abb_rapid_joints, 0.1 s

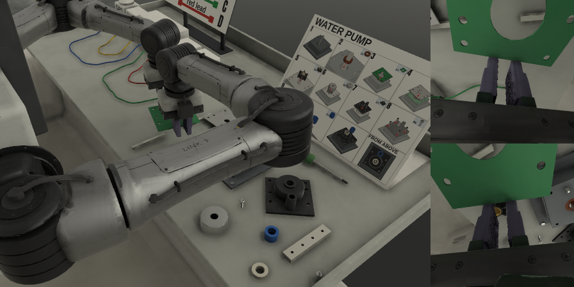R joints 92 10 -96 103 91 -85 19, 428 51 103, -1 -2 -100, 96 -27 0, 15. L joints 87 46 -90 116 85 -89 -36, 468 193 101, 2 2 -100, -96 26 -2, 14. Torso joints 580. Base. Camera 31 -610 687, 47 62 -64, 80 -59 1
T_ROB_R: MoveAbsJ [92.4,10.2,-96.2,103.2,91.4,-85.1,18.5], vmax, fine, tool0;
T_ROB_R: g_MoveTo 14.8;
T_ROB_L: MoveAbsJ [86.7,46.3,-90.0,115.8,85.3,-89.5,-35.8], vmax, fine, tool0;
T_ROB_L: g_MoveTo 14.3;
Set_torso [580.2];
Set_base [0.0,0.0,0.0];

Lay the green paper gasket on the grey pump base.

T_ROB_R: MoveAbsJ [93.5,13.5,-94.5,99.5,92.6,-86.1,-6.5], vmax, fine, tool0;
T_ROB_R: g_MoveTo 14.6;
T_ROB_L: MoveAbsJ [89.1,42.6,-89.6,115.9,89.1,-90.2,-14.5], vmax, fine, tool0;
T_ROB_L: g_MoveTo 14.1;
Set_torso [578.1];
